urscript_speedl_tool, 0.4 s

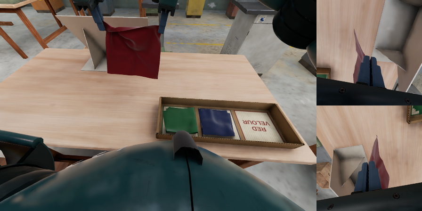R 12 167 478, -18 96 21, -8 20 -98, 2. L -206 165 496, 2 98 21, 9 -21 97, 2. Base. Head 10 52. Camera 440, 0 79 62, 100 0 0

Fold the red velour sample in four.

speedl(in_tool([-0.047, 0.014, 0.088, 0.12, -0.10, -0.01]), a=5) # right
rq_move(248) # right
speedl(in_tool([0.060, -0.015, 0.078, -0.10, -0.01, 0.00]), a=5) # left
rq_move(248) # left
set_base([0.000, 0.000, 0.000])
set_head([0.00, 0.00])
